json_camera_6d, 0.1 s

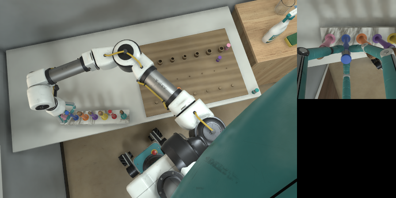R -394 71 1083, 1 25 97, 88 46 -13, 13, tips 0 -12 199, 10 6 199, -13 8 199. Base. Camera 1212, 0 -26 -97
{"arm": {"position": [-0.394, 0.071, 1.083], "rotation": [0.475, -0.853, 0.217, 0.880, 0.457, -0.127], "gripper": 0.013, "thumb": [0.000, -0.012, 0.199], "index": [0.010, 0.006, 0.199], "middle": [-0.013, 0.008, 0.199]}, "base": [0.000, 0.000, 0.000]}

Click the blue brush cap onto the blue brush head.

{"arm": {"position": [-0.393, 0.071, 1.086], "rotation": [0.475, -0.853, 0.217, 0.880, 0.457, -0.127], "gripper": 0.000, "thumb": [-0.001, -0.003, 0.195], "index": [-0.006, -0.001, 0.193], "middle": [0.005, -0.002, 0.192]}, "base": [0.000, 0.000, 0.000]}
